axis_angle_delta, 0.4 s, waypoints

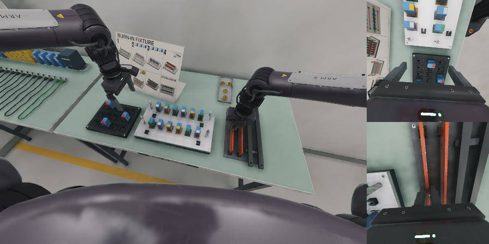R 474 -219 44, 1 0 -100, -16 -99 0, 14. L 508 284 178, 0 -1 -100, -99 16 0, 110. Base. Camera 126 5 603, 54 4 -84, 7 -100 0

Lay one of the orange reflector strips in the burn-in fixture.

right position: 0.0 -0.1 0.2; rotation: 0.35 -0.91 -0.23 0.1; gripper: 0.0
left position: 0.0 0.0 0.0
